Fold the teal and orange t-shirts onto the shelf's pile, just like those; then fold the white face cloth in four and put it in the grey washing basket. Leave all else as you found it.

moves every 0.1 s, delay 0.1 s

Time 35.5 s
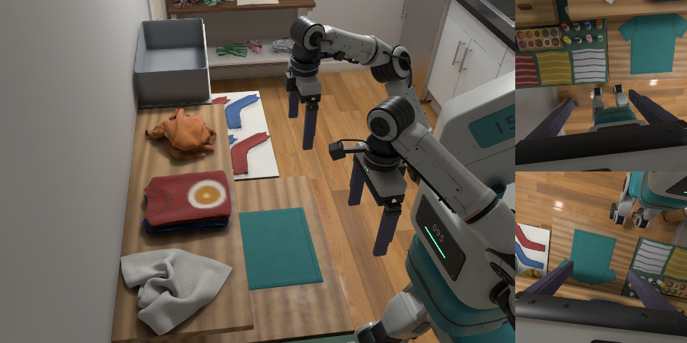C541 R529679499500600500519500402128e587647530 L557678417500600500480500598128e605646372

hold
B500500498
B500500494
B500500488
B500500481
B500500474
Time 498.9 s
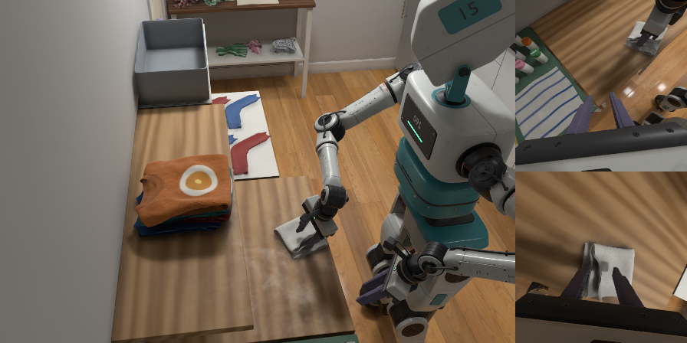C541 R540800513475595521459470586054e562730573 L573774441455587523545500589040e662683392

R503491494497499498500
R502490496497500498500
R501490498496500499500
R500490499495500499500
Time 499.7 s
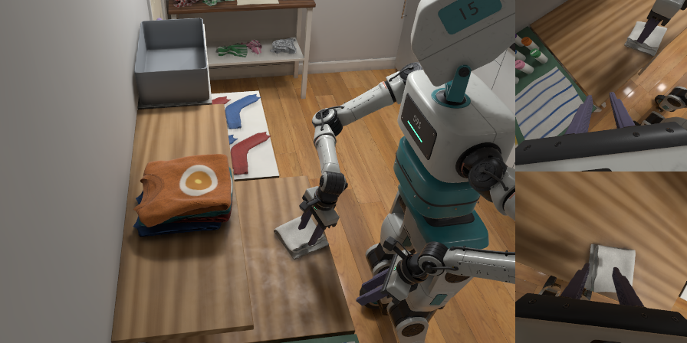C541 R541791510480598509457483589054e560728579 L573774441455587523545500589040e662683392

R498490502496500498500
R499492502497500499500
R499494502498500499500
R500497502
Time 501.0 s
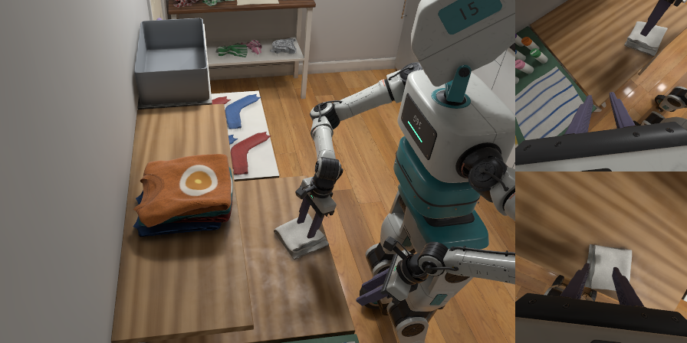C541 R539788514482598499456493589054e560728590 L573774441455587523545500589040e662683392

R491510522490498501500
R490510523490498501500
R490510524490499501500
R489510523490499501500
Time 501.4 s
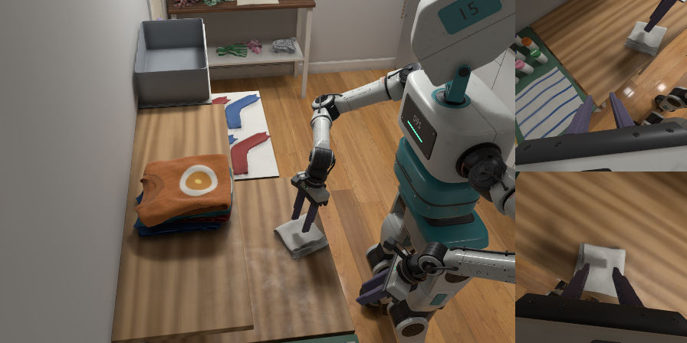C541 R535792524480597484454505589054e565730610 L573774441455586523545500589040e662683392

R490510522490498501500
R492509520491498501494
R494506516493499501500
R496504511496500500500
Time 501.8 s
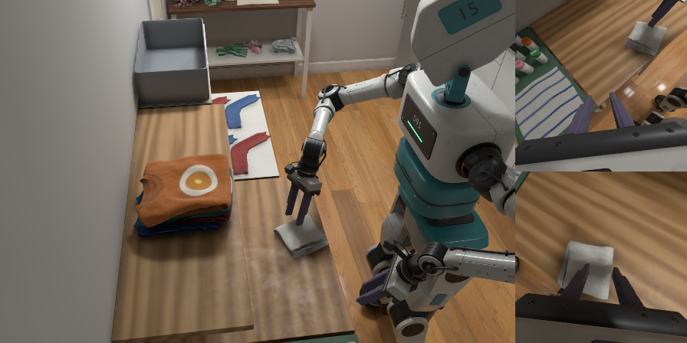C541 R531796533479593470452517586054e572731624 L573774441455587523545500589040e662683392

R497501505498500500500 L500500500
hold
hold
R501501500
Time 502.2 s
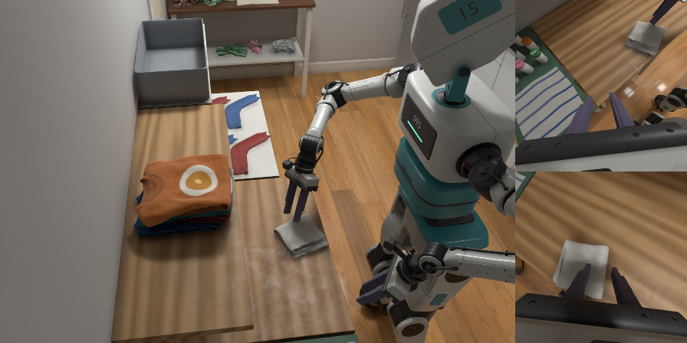C541 R530797535479592467451519585048e573730626 L573774441455587523545500589040e662683392

hold
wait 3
R500501500
R500503500
R500506500
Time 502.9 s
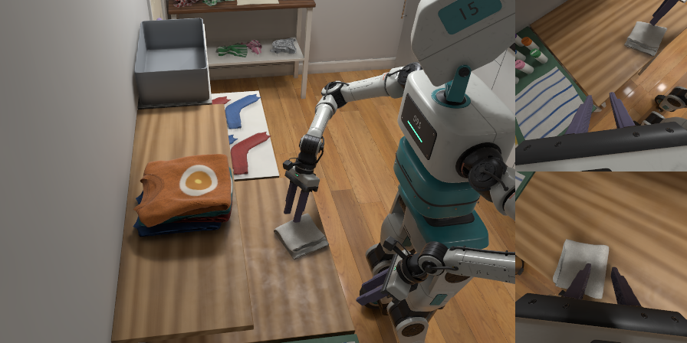C541 R530797535479592467451519585048e573731626 L573774441455587523545500589040e662683392

R500508499
R500509499
R501509499
R502509499
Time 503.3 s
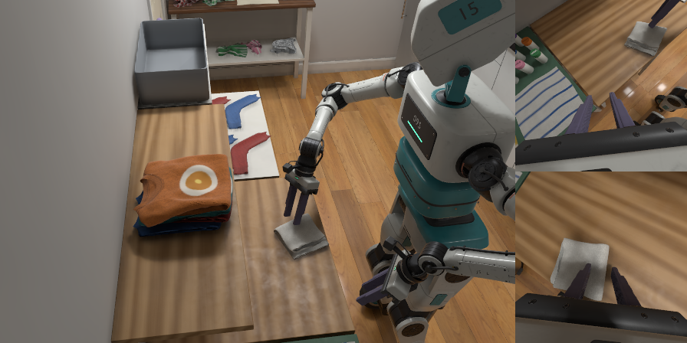C541 R530801535479592468451519585048e574732625 L573774441455587523545500589040e662683392

R501509498
R500507499
R500504500
hold
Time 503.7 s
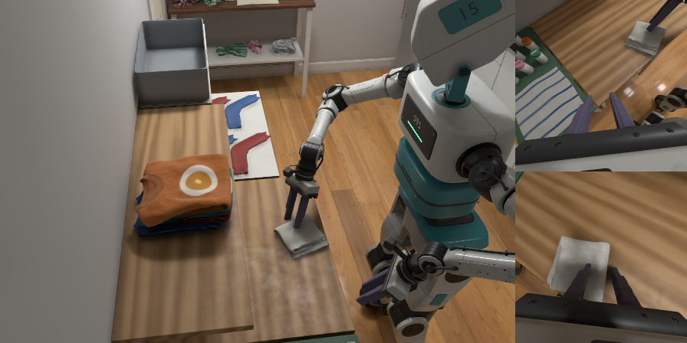C541 R531804534479592467451519585048e575734624 L573774441455587523545500589040e662683392

hold
hold
R500501500
R500502500
R501503500
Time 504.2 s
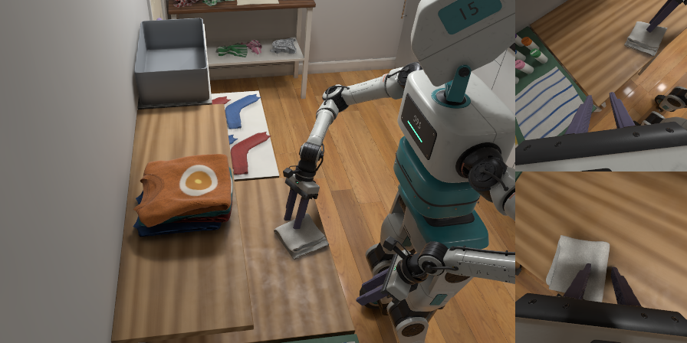C541 R531805534479592467451519585048e575734624 L573774441455587523545500589040e662683392

R501503500
R500503500
R500503500
hold
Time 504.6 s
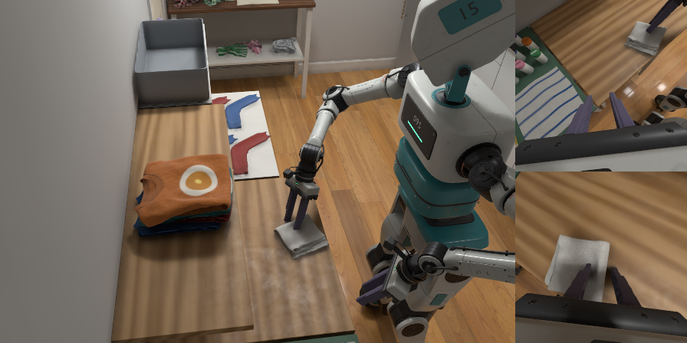C541 R531806534479592467451519585048e575734624 L573774441455587523545500589040e662683392

hold
R500502500500500500495
hold
R500502500
R500502500500500500505
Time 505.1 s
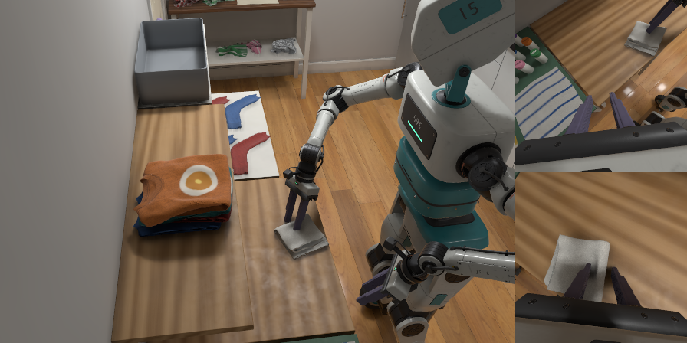C541 R531806534479592467451520585043e575734624 L573774441455587523545500589040e662683392

hold
R500503501
R500503501501500500495
R500502500500500499500
R501503499499500499494
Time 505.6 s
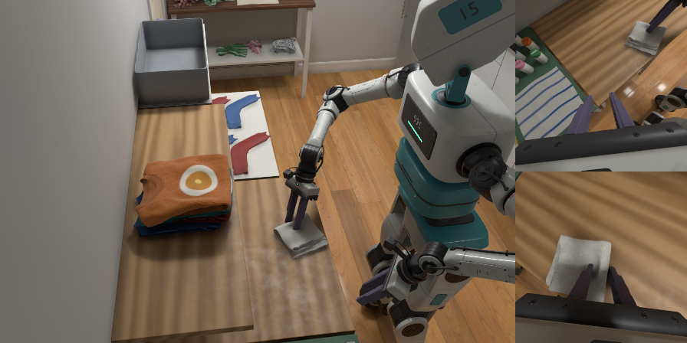C541 R531806534480592466451521585038e575734624 L573774441455587523545500589040e662683392

R501503499498500499500
R501503499499500499494
R502503498499500499500
R502502498499500499494
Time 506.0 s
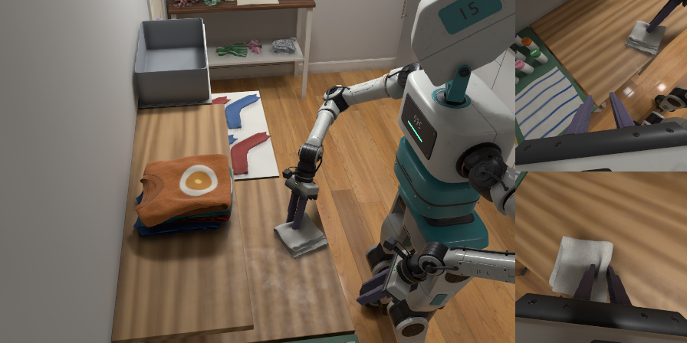C541 R531806533481591463452524584028e576735625 L573774441455587523545500589040e662683392

R502502497498500498500
R502503498498500498494
R502502497498500499500
R502503498499500499494
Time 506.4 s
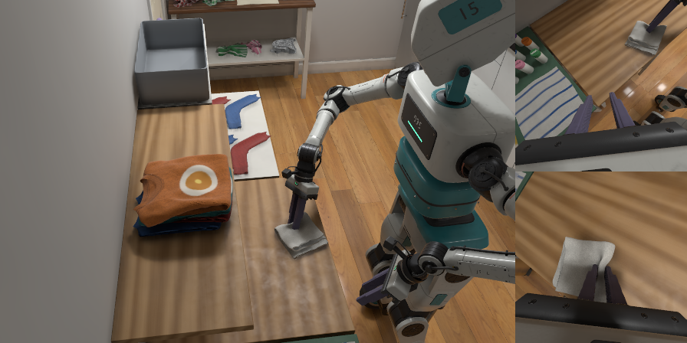C541 R532806532483590461452527584018e576735625 L573774441455587523545500589040e662683392

R503502497498499499500
R503502497498499498492
R503502497498500498500
R502503497499500498494
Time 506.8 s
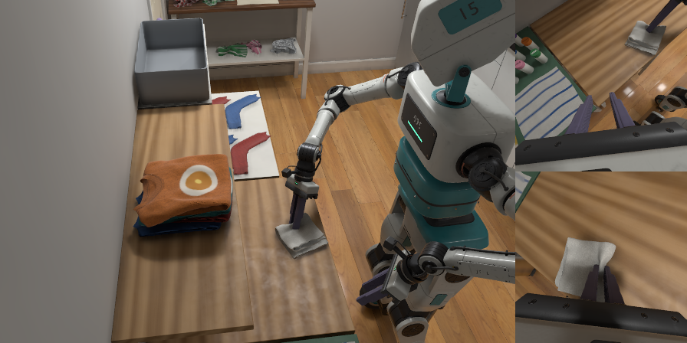C541 R533805531484589458452531582012e577735626 L573774441455587523545500589040e662683392

R502503499499500499494
R502503499500500499494
hold
hold
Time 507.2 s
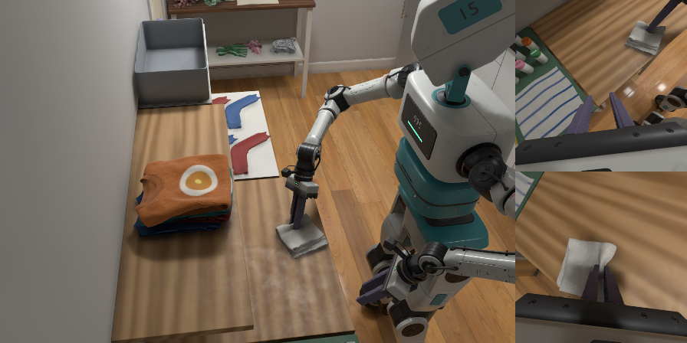C541 R533805530485589457453532582011e577735626 L573774441455587523545500589040e662683392

hold
R501497499500500500500
R503494498
R503490496501500500500
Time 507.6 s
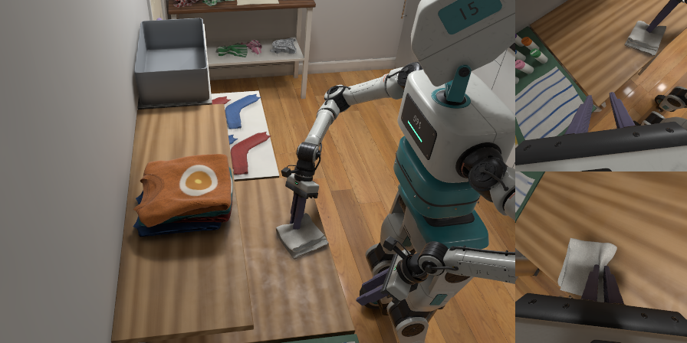C541 R533804530485589457453532582011e576735626 L573774441455587523545500589040e662683392

R503485494502500501500
R503482494503500502500
R504480493503500502500
R504480493504500502500
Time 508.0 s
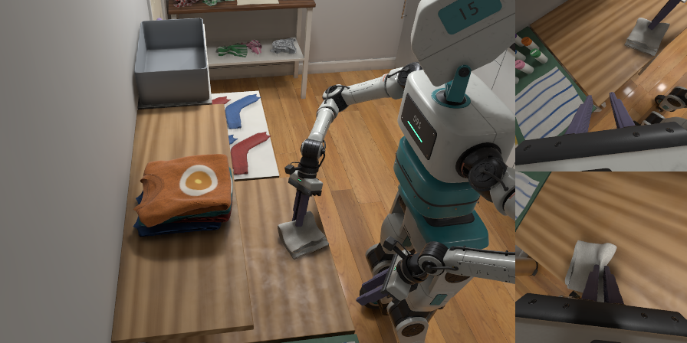C541 R535795527483590461452527584011e574733624 L573774441455587523545500589040e662683392

R504481493505500503500
R504482492505500503500
R503482494505500503500
R502482497505500502500
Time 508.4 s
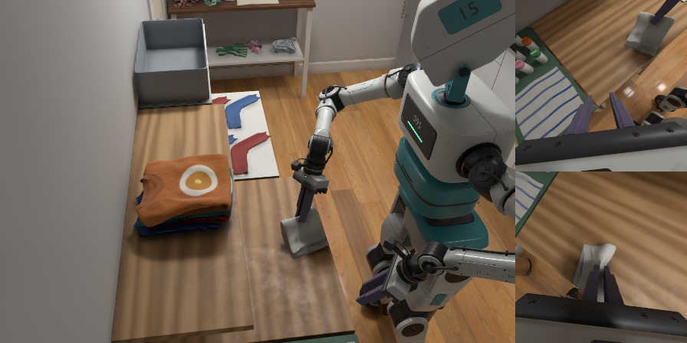C541 R537788524479592467451519585011e569731619 L573774441455587523545500589040e662683392

R500481499505501502500
R499480500505501503500
R500479501504502503500
R500480501503502502500
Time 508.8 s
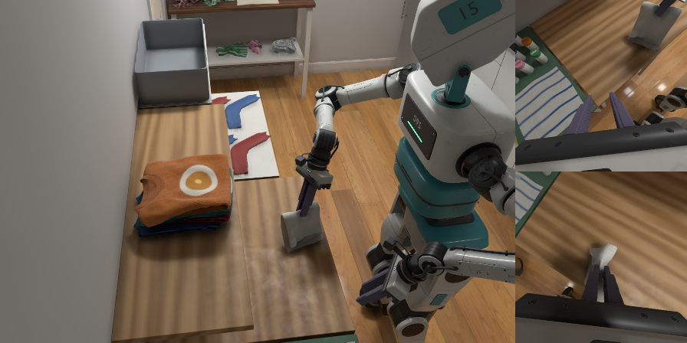C541 R537779524475593474452511587011e565728615 L573774441455587523545500589040e662683392

R499480500504502502500
R499479501504502502500
R499478501504502503500
R499480501503502503500
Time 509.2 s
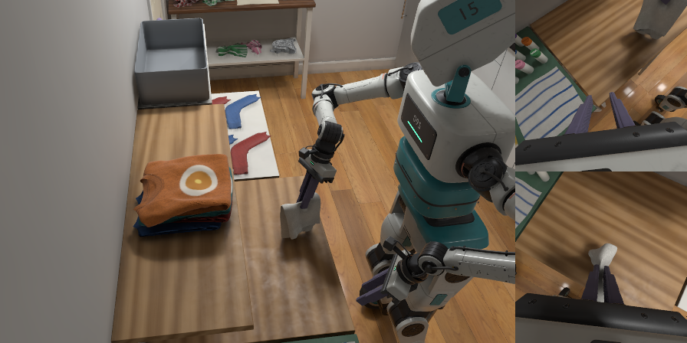C541 R536770525470593480455505589011e562724611 L573774441455587523545500589040e662683392

R500482501503501502500
R500486501503501501500
R500491501502501501500
R500495500
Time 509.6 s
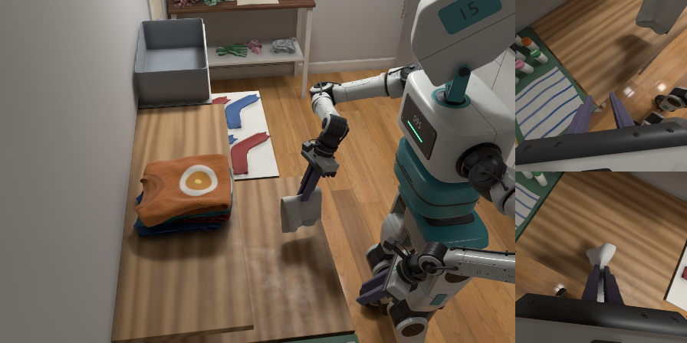C541 R536763525468593484456500590011e559720608 L573774441455587523545500589040e662683392

hold
hold
hold
hold
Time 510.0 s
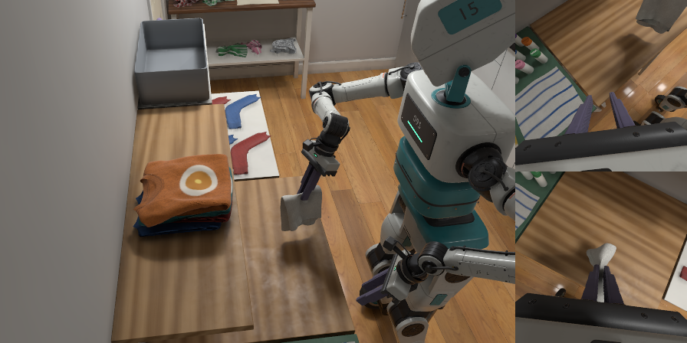C541 R536763525468593484456500590011e559720608 L573774441455587523545500589040e662683392

hold
hold
hold
hold
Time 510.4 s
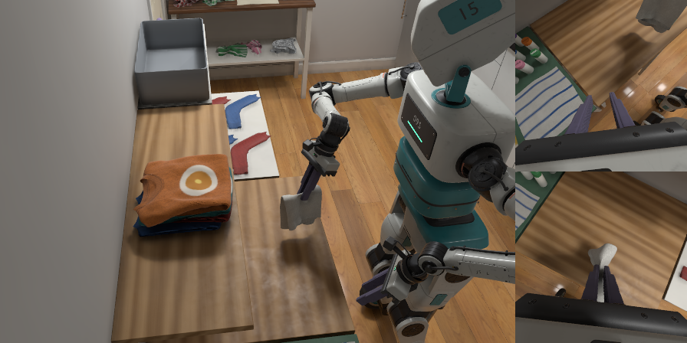C541 R536763525468593484456500590011e559720608 L573774441455587523545500589040e662683392

hold
hold
hold
hold
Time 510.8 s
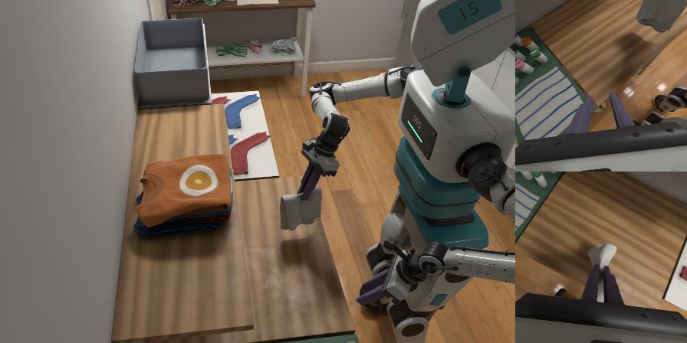C541 R536763525468593484456501590011e559720608 L573774441455587523545500589040e662683392

hold
hold
hold
hold
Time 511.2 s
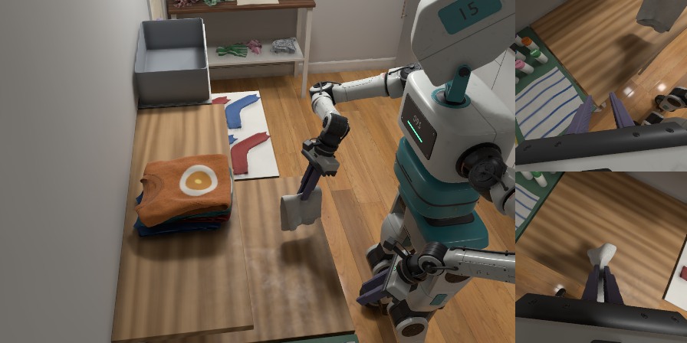C541 R536763525468593484456500590011e559720608 L573774441455587523545500589040e662683392

hold
hold
hold
hold
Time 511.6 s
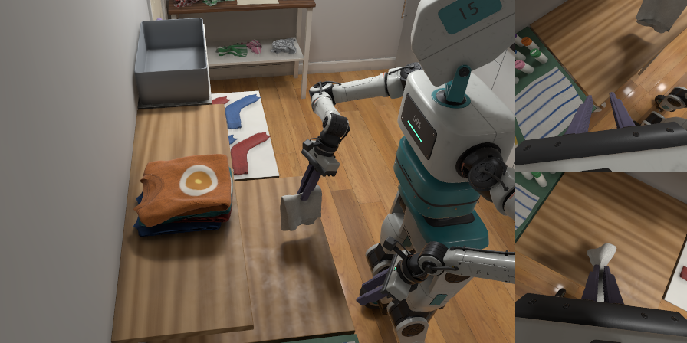C541 R536763525468593484456500590011e559720608 L573774441455587523545500589040e662683392

hold
hold
hold
R499495503500501500500
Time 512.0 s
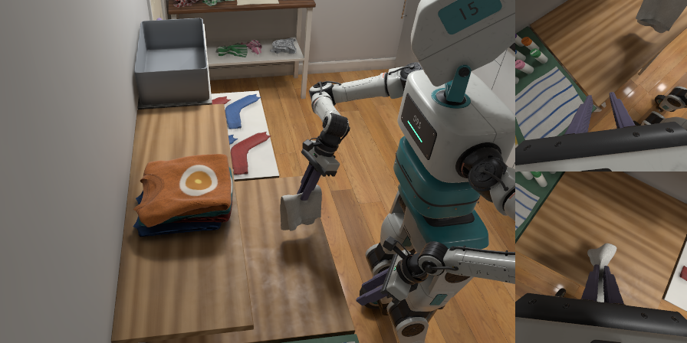C541 R536763525468593484456500590011e559720608 L573774441455587523545500589040e662683392

R497489506
R496482509500501501500
R495477512500502502500
R494473515500503502500e497480511
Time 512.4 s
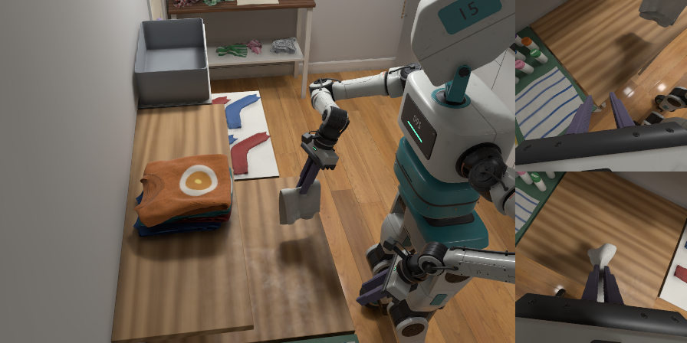C541 R535755529466593484458500591011e559717610 L573774441455587523545500589040e662683392

R494471516500503501500e496470515
R493470516500503501500e498474514
R492471516500503501500e500475514
R492471516500503501500e501473515
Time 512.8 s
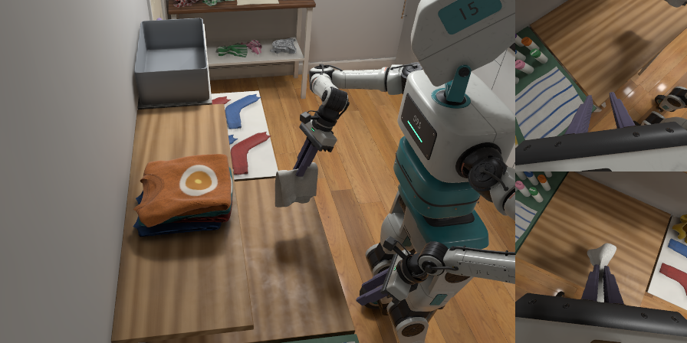C541 R532742536463592485462500593011e558705617 L573774441455587523545500589040e662683392

R492470516499503501500e503477514
R492470516499503502500e504479513
R492470516500503502500e504476513
R493470517500503501500e504478512
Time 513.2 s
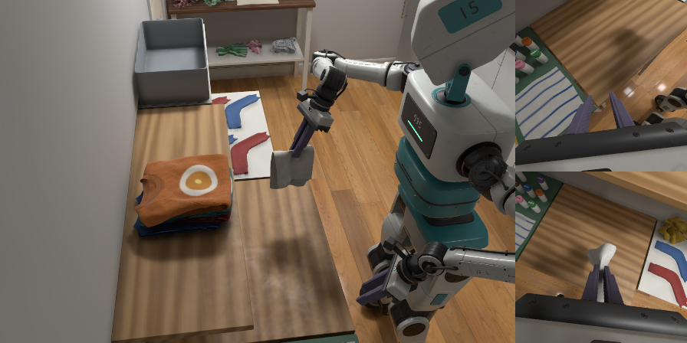C541 R528729543460591485466500594011e560694623 L573774441455587523545500589040e662683392

R494469517500503501500e507476513
R493469517500502502500e509474514
R493470518500502502500
R493470518499503502500
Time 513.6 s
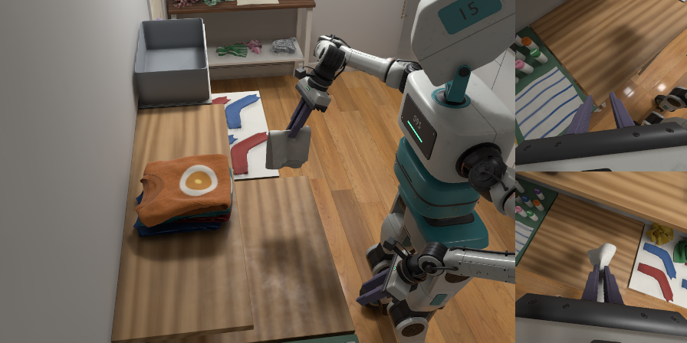C541 R525713552457589486470500595011e563684628 L573774441455587523545500589040e662683392

R493471517499503502500e508484508
R492471518500502502500e511478510
R492471518500502502500
R492471518500503502500
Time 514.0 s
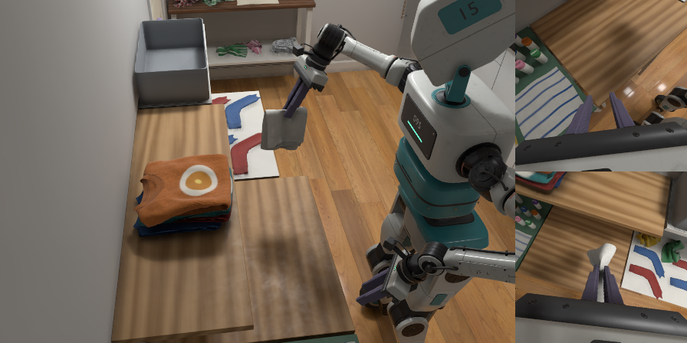C541 R522702559455588487473500596011e567677632 L573774441455587523545500589040e662683392

R492472518500503502500e510483507
R492471517499502502500e512482508
R493470518499502502500e511484506
R493471519500502502500e511484505
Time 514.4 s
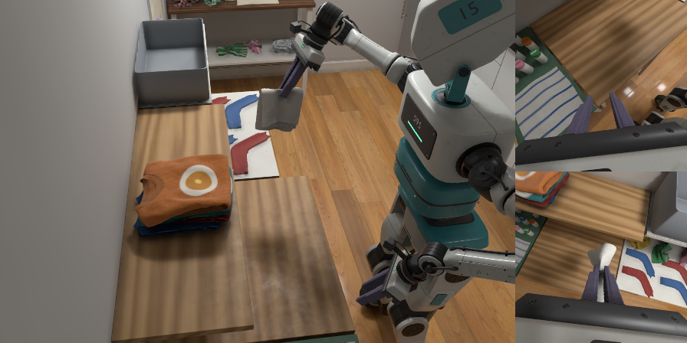C541 R519689567452587488476501597011e572670635 L573774441455587523545500589040e662683392

R492471519500503502500e510485504
R492471519500503503500e511484504
R492471519500502503500e510485503
R493472520500502502500e507489501
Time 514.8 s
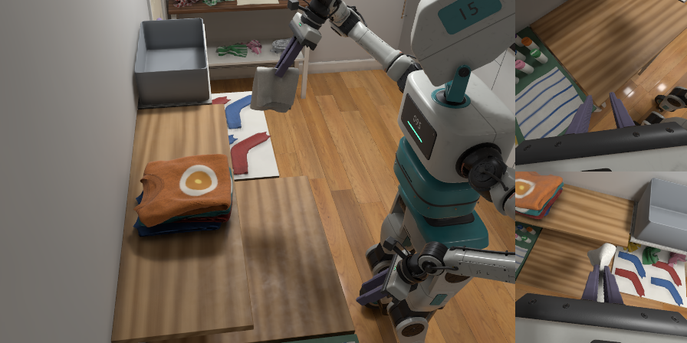C541 R515674577448585489480500598011e576663637 L573774441455587523545500589040e662683392

R493473520500503502500e508488501
R493472520500503502500e510485500
R493471520500503502500e509486499
R492471519500502503500e509484497
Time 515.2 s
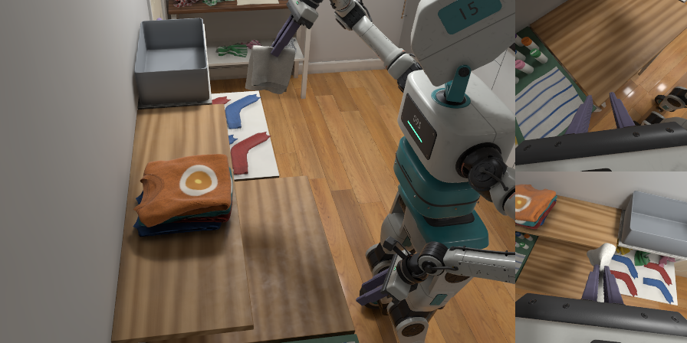C541 R512663585446584491483500599010e580657636 L573774441455587523545500589040e662683392

R491471518500502503500e508484496
R493473517499503502500e504487494
R494477515500502502500e505488495
R495483512500502502500e507489497
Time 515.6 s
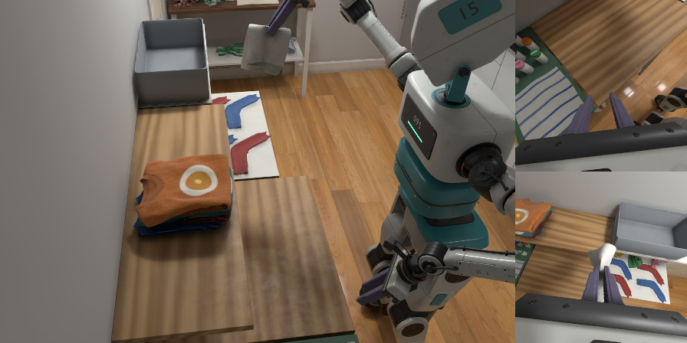C541 R509652593444582491485500599010e583651634 L573774441455587523545500589040e662683392

R497488508e505492498
R498494504e503496499
hold
hold
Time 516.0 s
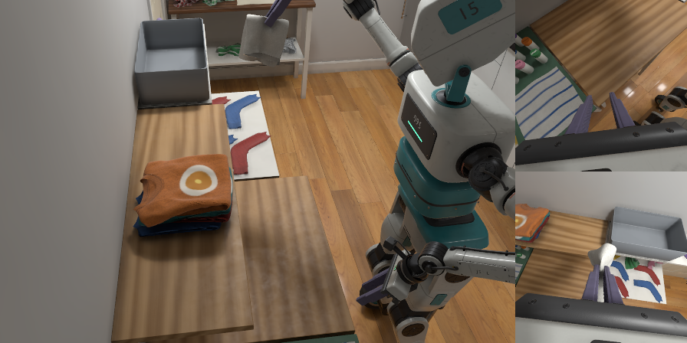C541 R508648595443582492487501599010e584649634 L573774441455587523545500589040e662683392

hold
hold
hold
hold
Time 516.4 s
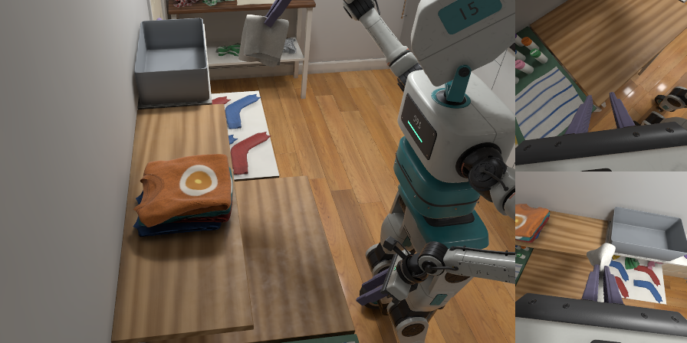C541 R508648595443582492487500599010e584649634 L573774441455587523545500589040e662683392

B500500497
B500500489
B500500479
B500500468
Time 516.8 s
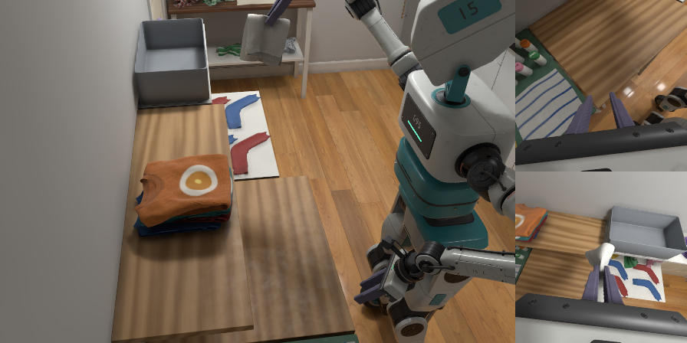C541 R510648600443582494490500600010e588649636 L570774443456587524548500588040e658683392

R500500501 L499500501 B500500458
R501500501 B500500450
B500500442
R501499501 B500500436
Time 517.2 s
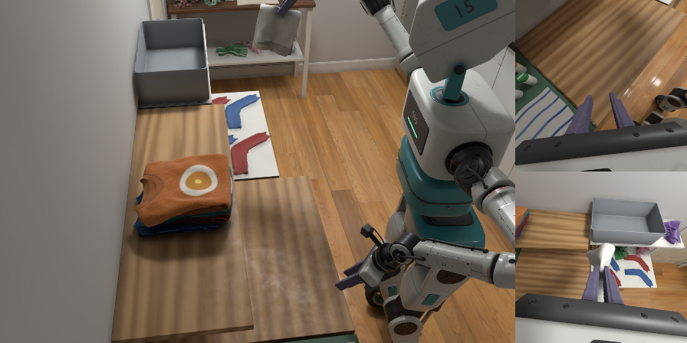C541 R523649620442582503505500600010e605649644 L558774456460587531560500580040e636683392

B500500430
B500500426
L500500501 B500500424
B500500423
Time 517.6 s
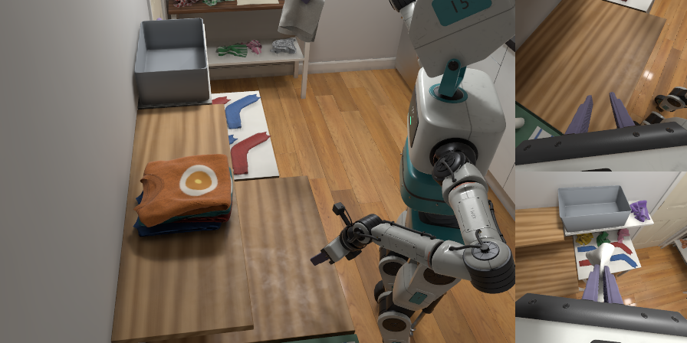C541 R547648646444582515528501596010e632649651 L544774479468587539577500564040e606684398

R500500500 B500500423
B500500425
B500500429
B500500434
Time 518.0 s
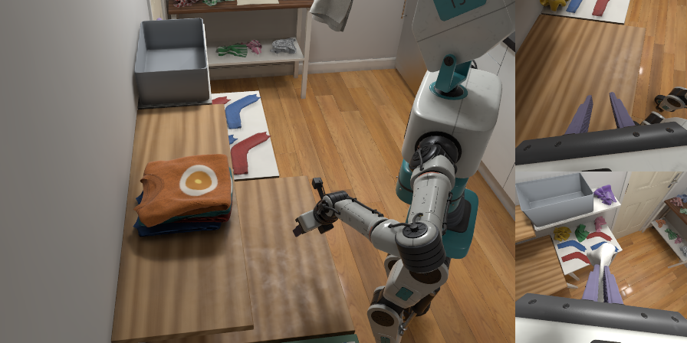C541 R577648667449582528549501587010e661649652 L535774505478587545590500544040e576684412

B500500440
L500500499 B500500447
B500500456
R499500499 L500500499 B500500465
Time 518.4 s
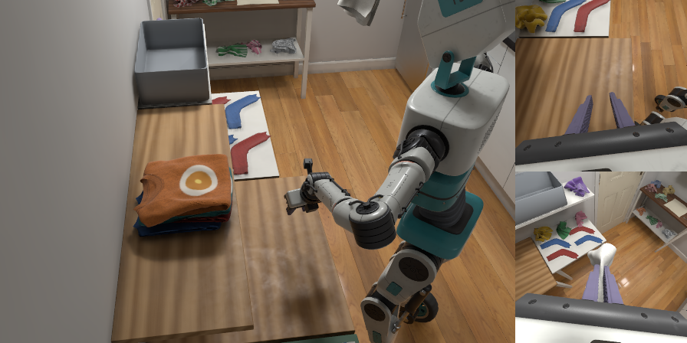C541 R601648677455582536563501578010e681649648 L533774525486587548596500529040e558684426

B500500475
B500500485
R499500500 L500500499 B500500496
B503500507
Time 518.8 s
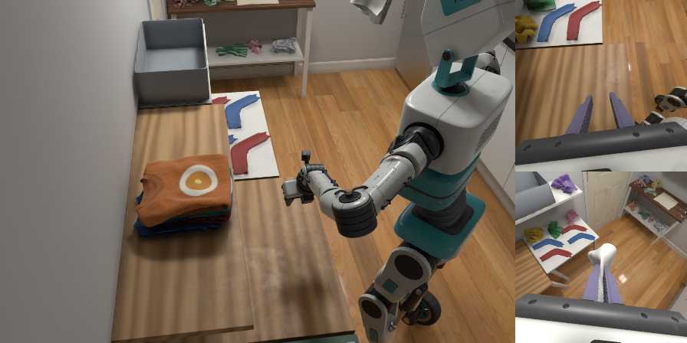C541 R609648679457582538567501574010e687649646 L533774530488587549597500524040e553683431

B506500518
B510500527
R498500500 L499500499 B514501537
B518501546
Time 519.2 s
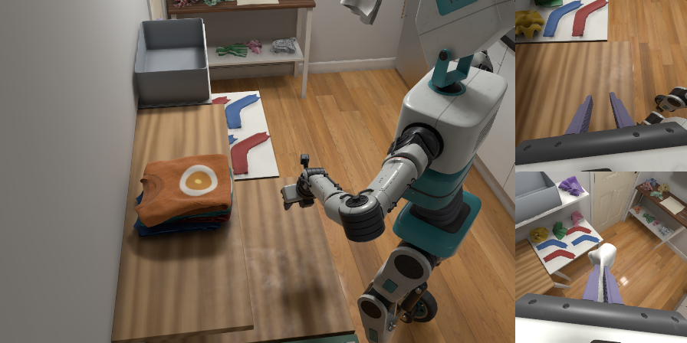C541 R590648678453582534559501580010e674649651 L529774521483587547594500533040e558683426

R498500499 B521501554
B523501561
R499500500 B525501567
R499500499500499500500 B527502572
